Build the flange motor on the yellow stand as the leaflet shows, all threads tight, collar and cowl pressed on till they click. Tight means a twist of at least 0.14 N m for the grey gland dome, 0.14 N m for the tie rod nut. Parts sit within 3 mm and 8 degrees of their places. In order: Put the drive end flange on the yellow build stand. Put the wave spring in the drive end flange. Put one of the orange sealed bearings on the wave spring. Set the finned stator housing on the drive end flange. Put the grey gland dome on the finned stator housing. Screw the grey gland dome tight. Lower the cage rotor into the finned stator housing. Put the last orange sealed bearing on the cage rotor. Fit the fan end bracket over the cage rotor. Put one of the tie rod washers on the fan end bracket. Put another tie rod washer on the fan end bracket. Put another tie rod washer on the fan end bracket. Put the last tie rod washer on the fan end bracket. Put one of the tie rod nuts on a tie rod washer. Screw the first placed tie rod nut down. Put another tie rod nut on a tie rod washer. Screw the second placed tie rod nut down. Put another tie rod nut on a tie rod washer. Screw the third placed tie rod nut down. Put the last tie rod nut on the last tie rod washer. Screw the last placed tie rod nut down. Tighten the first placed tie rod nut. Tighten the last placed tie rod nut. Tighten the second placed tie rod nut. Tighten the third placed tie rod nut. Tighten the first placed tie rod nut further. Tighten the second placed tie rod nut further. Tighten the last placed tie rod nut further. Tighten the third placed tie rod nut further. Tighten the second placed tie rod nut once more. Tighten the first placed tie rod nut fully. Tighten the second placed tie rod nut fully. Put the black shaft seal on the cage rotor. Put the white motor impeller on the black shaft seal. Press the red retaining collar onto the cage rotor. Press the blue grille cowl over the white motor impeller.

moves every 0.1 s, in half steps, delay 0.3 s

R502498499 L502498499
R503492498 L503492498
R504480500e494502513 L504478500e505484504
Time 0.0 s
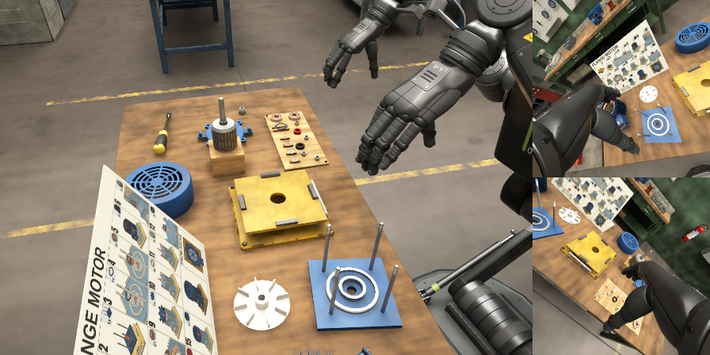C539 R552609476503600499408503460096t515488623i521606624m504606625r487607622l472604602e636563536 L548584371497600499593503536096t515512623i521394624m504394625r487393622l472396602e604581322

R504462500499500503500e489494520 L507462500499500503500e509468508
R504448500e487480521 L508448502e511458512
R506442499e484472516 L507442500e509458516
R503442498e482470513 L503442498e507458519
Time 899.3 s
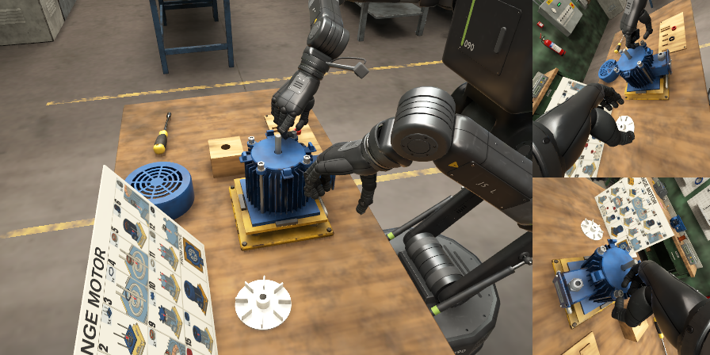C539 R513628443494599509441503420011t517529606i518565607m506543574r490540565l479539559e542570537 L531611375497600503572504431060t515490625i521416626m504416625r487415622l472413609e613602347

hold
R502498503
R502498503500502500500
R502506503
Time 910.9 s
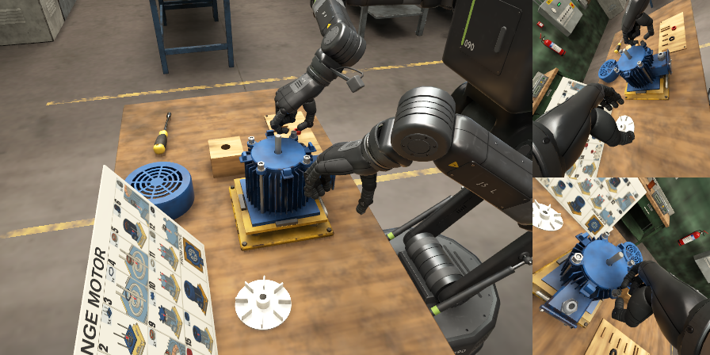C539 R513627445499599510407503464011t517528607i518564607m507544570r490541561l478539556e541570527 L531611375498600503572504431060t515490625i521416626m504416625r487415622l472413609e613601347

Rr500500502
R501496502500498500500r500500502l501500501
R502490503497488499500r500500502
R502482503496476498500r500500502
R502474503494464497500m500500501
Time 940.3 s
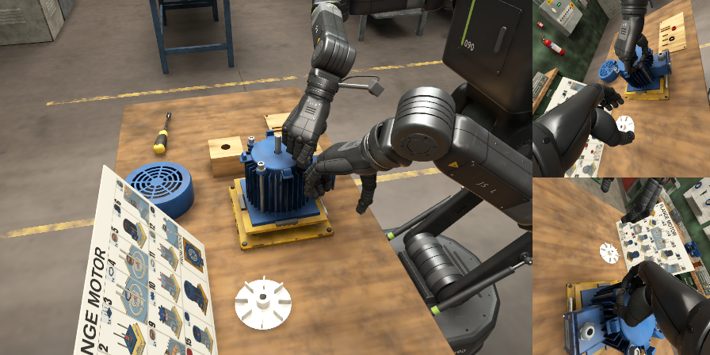C539 R519630419493600507458503409001t518535605i519559608m507543567r490540559l479540554e541575517 L531611375497600503572504431060t515490625i521416626m504416625r487415622l472413609e613601347

Rr499501499l500501499
Rm500501499r499501499
hold
R502500503500502500500t502507496i502490494
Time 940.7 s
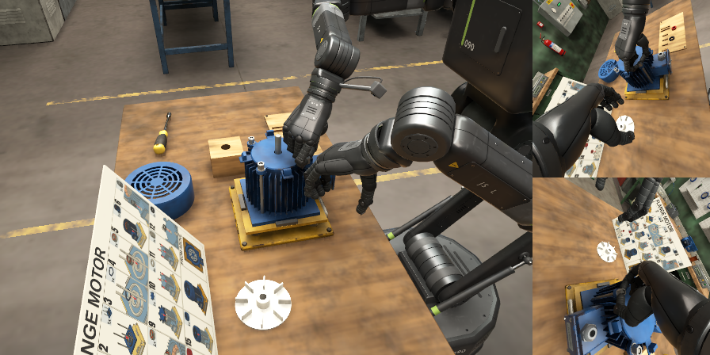C539 R519630419493600507453503412001t517535605i518559608m507544564r490542557l478541552e541575517 L531611375498600503572504431060t515490625i521416626m504416625r487415622l472413609e613601347

R502500503500506500500t502509495i503488493
R503500505500508500500
R503500505500510500500
R505502504500510500500i500488493
hold
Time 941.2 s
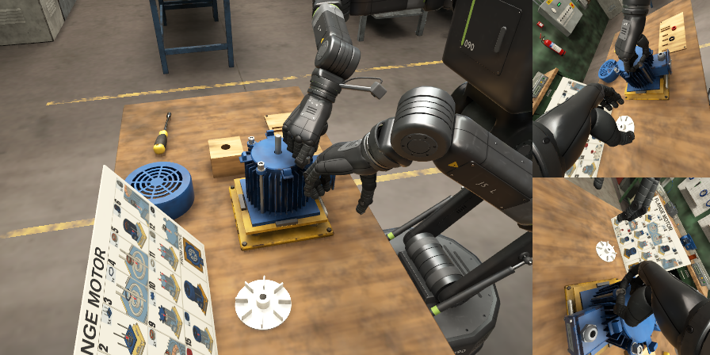C539 R519630419493600507451502413001t518535605i520559608m507545563r490543556l478542551e541575517 L531611375497600503572504431060t515490625i521416626m504416625r487415622l472413609e613601347

hold
hold
R505500504502504499500t503512494i501485491
R505500504502508499500t503513494
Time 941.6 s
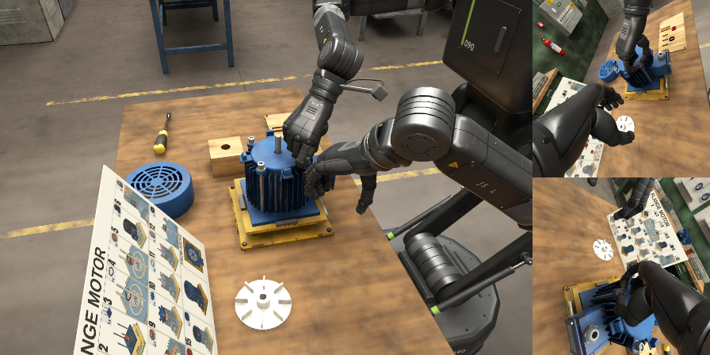C539 R519630419493600507446502416001t517536605i521559608m507545563r490543556l478542551e542575516 L531611375497600503572504431060t515490625i521416626m504416625r487415622l472413609e613601347

R503500505502510499500t503513493
R503502505500510500500
hold
R501502506500504500500
hold
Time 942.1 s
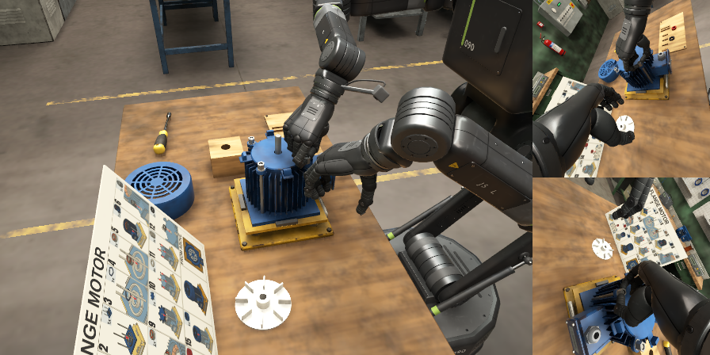C539 R519630419494600508443503418002t517535605i518559608m507545563r490543556l478542551e542575515 L531611375498600503572504431060t515490625i521416626m504416625r487415622l472413609e613601347

hold
R501502506502504499500t504514493i504484490
R501502506502508499500
R503500505500508500500
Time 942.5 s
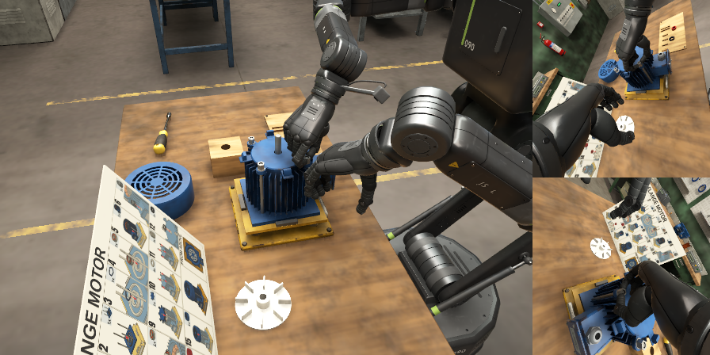C539 R519630419494600507441502419002t517535605i518559608m507545563r490543556l478542551e542575515 L531611375497600503572504431060t515490625i521416626m504416625r487415622l472413609e613601347

R503500505500508500500
hold
hold
R503500505500504500500
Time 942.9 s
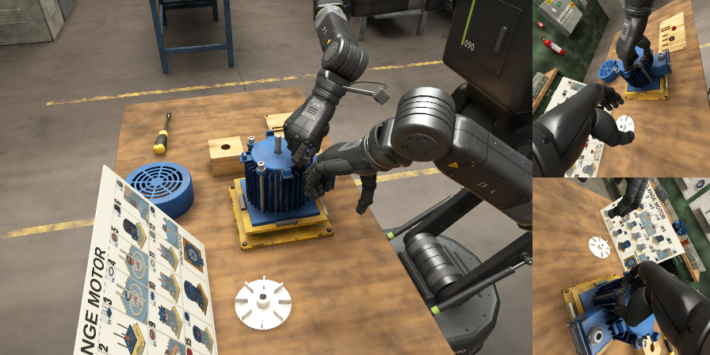C539 R519630419494600508438502422002t517535605i518559608m507545563r490543556l478542551e542575514 L531611375498600503572504431060t515490625i521416626m504416625r487415622l472413609e613601347

R503500505500508500500
R503500505500510500500
R503500505502508499500
hold
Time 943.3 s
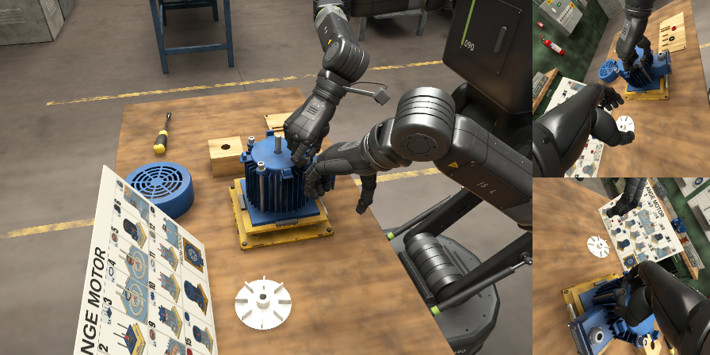C539 R519630419494600508436502423002t517535605i518559608m507545563r490543556l478542551e542575514 L531611375497600503572504431060t515490625i521416626m504416625r487415622l472413609e613601347

hold
R503500505500506500500
R503500505500508500500
R503500505500508500500
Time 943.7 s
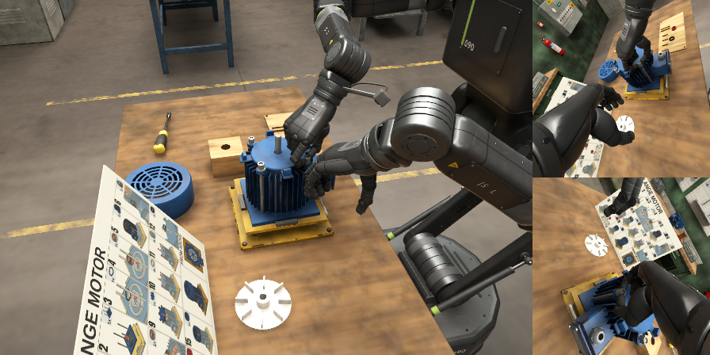C539 R519630419495600508433503426002t517535606i518559608m507545563r490543556l478542551e542575513 L531611375498600503572504431060t515490625i521416626m504416625r487415622l472413609e613601347

R503500505500508500500
hold
hold
R503500505500504500500
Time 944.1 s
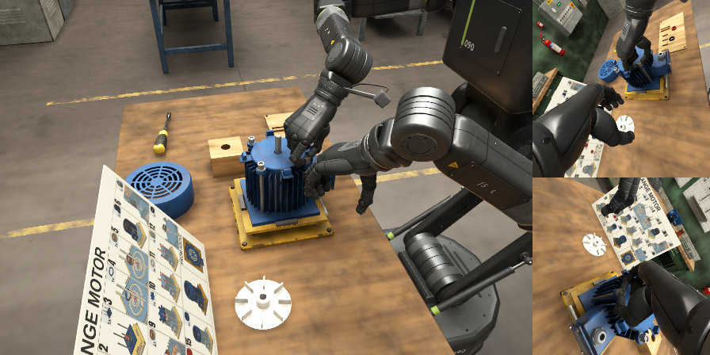C539 R519630419495600508430503429002t517535606i518559608m507545563r490543556l478542551e542575513 L531611375498600503572504431060t515490625i521416626m504416625r487415622l472413609e613601347

R504500507500508500500
R504500507502508499500
R506500506502508499500
Rt502514492i503483490
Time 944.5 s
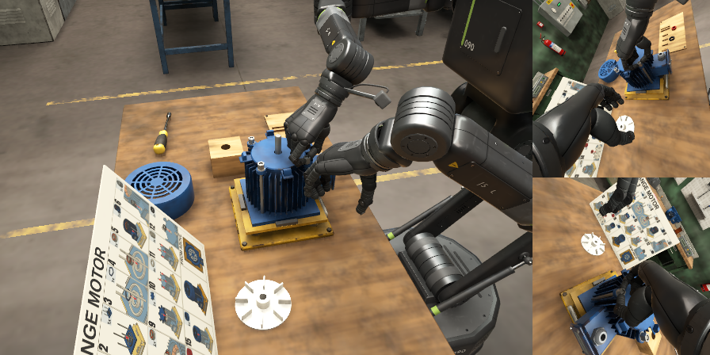C539 R519630419495600508428502430002t517535606i518559608m507545563r490543556l478542551e542576512 L531611375498600503572504431060t515490625i521416626m504416625r487415622l472413609e613601347

R505502504
hold
Ri502483490
Rt501511494i501487492
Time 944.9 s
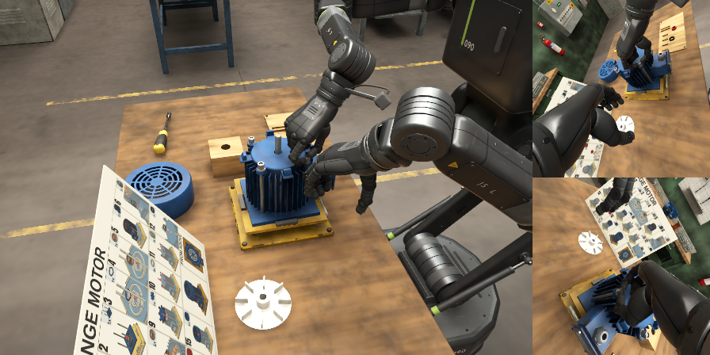C539 R519630419496600509425503433001t518536606i520559608m507545563r489543556l478542551e542575511 L531611375498600503572504431060t515490625i521416626m504416625r487415622l472413609e613601347

R506502503500496500500t500504498i500495498e499494498
R505500501500492500500t501499500i500501500
R505500501500490500500t501498500i499501500
R504498502500490500500t501498501i500501500
R503496501500492500500t501497500i500502499
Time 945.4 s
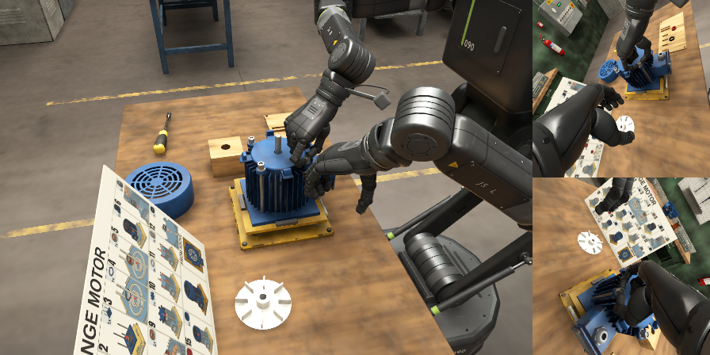C539 R519630420495600509426502433001t518536606i522560609m506545563r489543556l478542551e542575512 L531611375498600503572504431060t515490625i521416626m504416625r487415622l472413609e613602347

R501494502t500496500i499504499m500500502r500499501l501499501
R501490502500498500500t500496500i498504499m500499506r500499505l501499504
R499488503t499497501r501497504l501498503
R501490502i498500500m500500506r500499506l501499505
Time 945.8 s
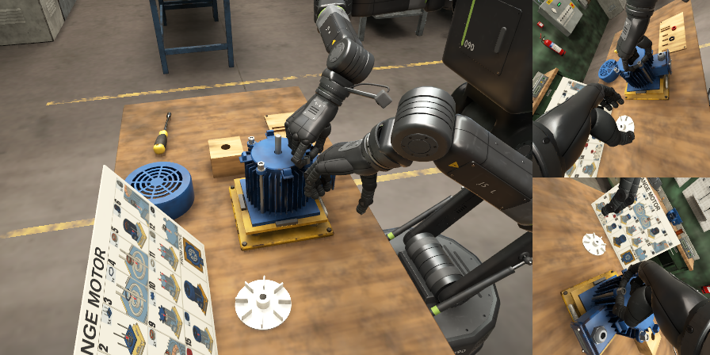C539 R519630419495600509430503428005t518533606i520562609m507545563r490543556l477542551e542575513 L531611375497600503572504431060t515490625i521416626m504416625r487415622l472413609e613602347

Rt499499500m500500506r500500504l500500503
Rr500500504l500500503
hold
R501498502500498500500r500500502l501499502
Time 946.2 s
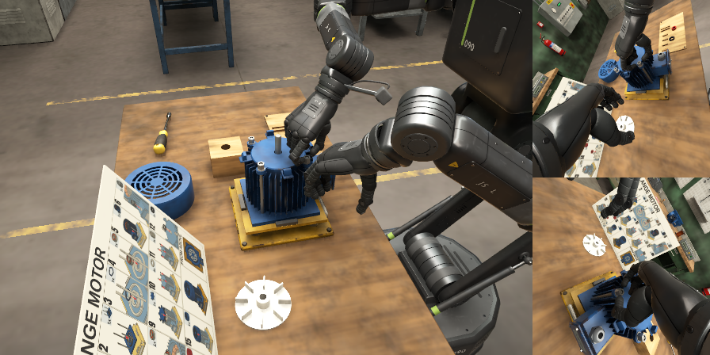C539 R519628419495599509431503428010t518529607i518565608m507544570r490540562l479539556e542574513 L531611375497600503572504431060t515490625i521416626m504416625r487415622l472413609e613602347

R501498502500488500500
R499496503500476500500m500500501r500500501
R499496503500468500500
R499498503498464501500
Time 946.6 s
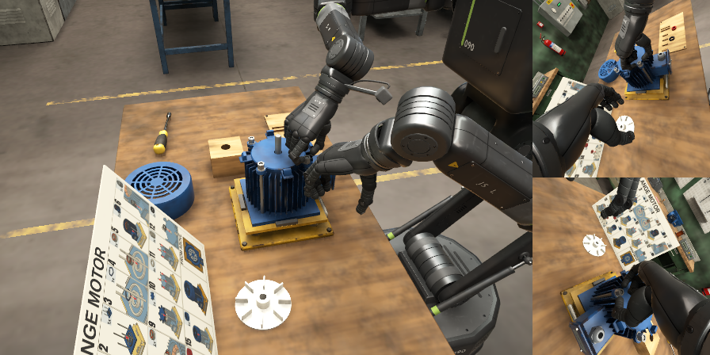C539 R519628419495599509432503427010t517529606i517565608m507544574r490540565l479539559e542574513 L531611375497600503572504431060t515490625i521416626m504416625r487415622l472413609e613602347

R499498503498468501500
R501496502500474500500
R501496502500484500500
hold
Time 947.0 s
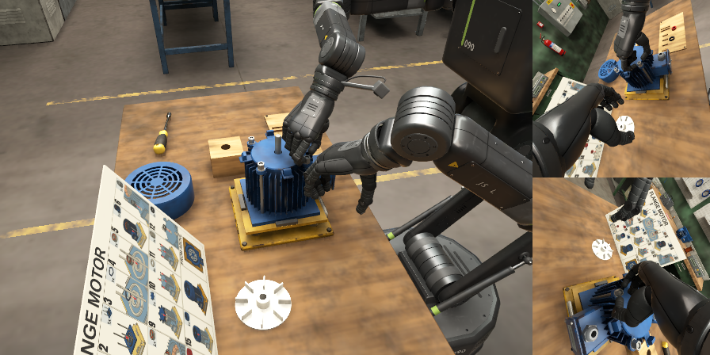C539 R519628419493599507450503413010t517529606i517565608m507543574r490540566l479539559e541575517 L531611375497600503572504431060t515490625i521416626m504416625r487415622l472413609e613602347

hold
hold
R502506503500502500500
R502512503500504500500
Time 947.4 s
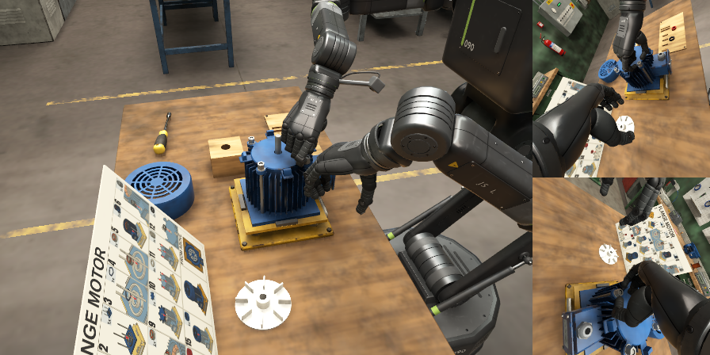C539 R519628419492599507459503409010t517529606i517565608m507543574r490540566l479539559e541575518 L531611375497600503572504431060t515490625i521416626m504416625r487415622l472413609e613602347

R502510503500504500500
R503502501500504500500
R503498501500504500500
hold
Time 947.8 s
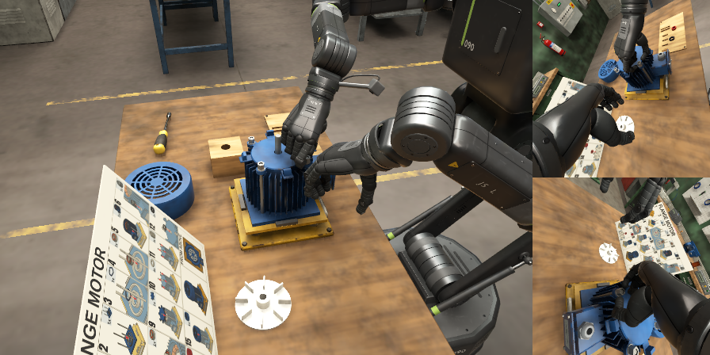C539 R519630419492599507457503410010t517529606i517565608m507543574r490540566l479539559e541576518 L531611375498600503572504431060t515490625i521416626m504416625r487415622l472413609e613602347

R502498503
hold
hold
hold
Rt500502500i500497500
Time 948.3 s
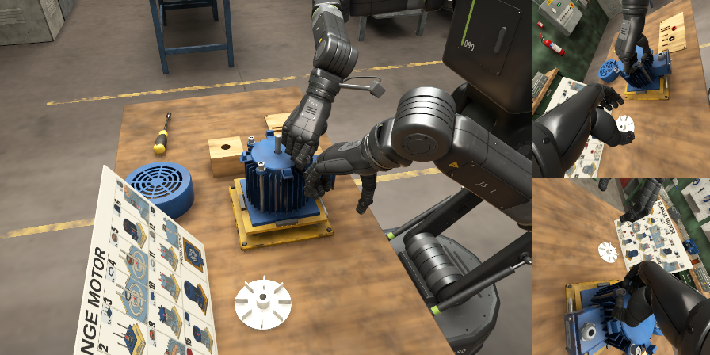C539 R519630419493599507456503410010t517529606i517565608m507543574r490540566l479539559e541576517 L531611375497600503572504431060t515490625i521416626m504416625r487415622l472413609e613602347

R501498502t500505500i501495500
Ri501495500
R501498502500502500500
Rt500501500i500499500
R502498503500502500500t500499499i500498498m500500499r500500499
Rt501502498i501494497m500500497r500500497l500500498
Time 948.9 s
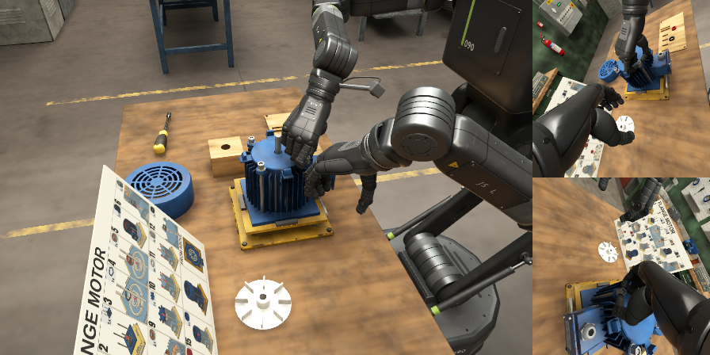C539 R519630419493599507455503411004t517533606i518561608m507543574r490540566l479539559e541576517 L531611375497600503572504431060t515490625i521416626m504416625r487415622l472413609e613602347

Rl501500497
Rt500501501i500501501m499500501r500500501l500500501
Rt500501500i500499500
Rt500503499i500497498m500500499r500501500l500501500
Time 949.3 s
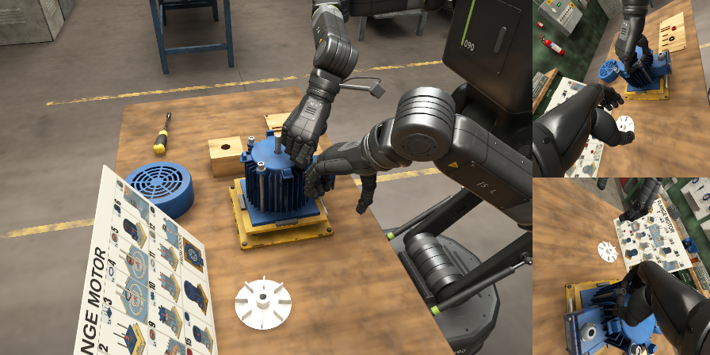C539 R519630419493599507454503411003t518533606i519559607m507544573r490540565l479539559e541576517 L531611375498600503572504431060t515490625i521416626m504416625r487415622l472413609e613602347

R501498502498504501500t501506498i501493497m500500497r500500497l501500497e500494496
R501500502500508500500t500507497i501492496l501501497
R502498503500510500500m500500497r500500497l501501497
R504498502500510500500m500500497r500500497
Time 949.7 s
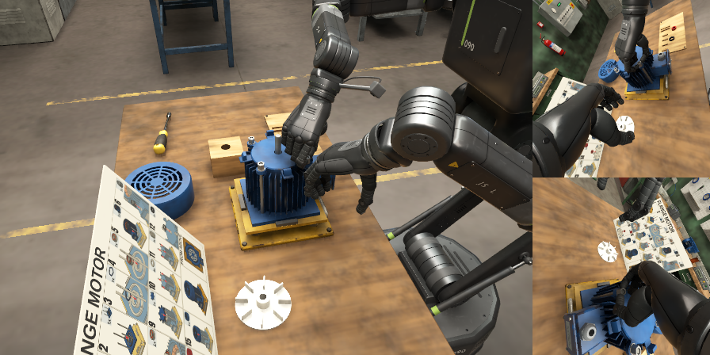C539 R519630419493599507454503411002t518534605i519560608m506544573r491540565l478539559e541575517 L531611375497600503572504431060t515490625i521416626m504416625r487415622l472413609e613602347

Rt501507497m500500497l500500498
R502498503m500500497r500500497l500500498
hold
Rm500500497r499501497l500501498
